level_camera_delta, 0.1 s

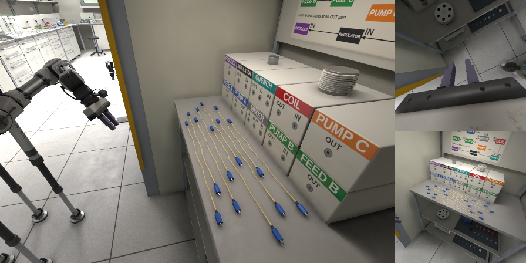R -365 426 674, 48 87 -2, -4 0 -100, 24. Base. Camera 454, 0 56 83, 100 0 0

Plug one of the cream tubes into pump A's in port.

R521505489500499495500 B500500500
